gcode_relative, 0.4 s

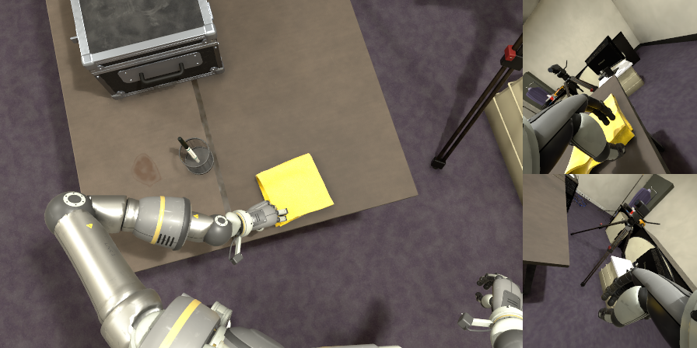R 630 -305 254, 0 0 -100, 100 0 0, 11, tips 12 28 105, 20 51 105, 5 51 105, -8 34 55, -18 33 50. L 557 154 50, 19 -16 -97, -75 61 -25, 37, tips 12 -14 104, 20 -64 105, 6 -64 105, -8 -34 55, -18 -32 50. Camera 451 115 1181, 17 11 -98, 50 -87 -1

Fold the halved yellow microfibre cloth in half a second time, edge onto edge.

T1 G91 G1 X0.0 Y-0.1 Z0.0 A0.0 B0.0 C0.0 S11.0
T2 G91 G1 X15.2 Y23.1 Z-3.5 A-4.5 B-5.8 C0.2 S37.2
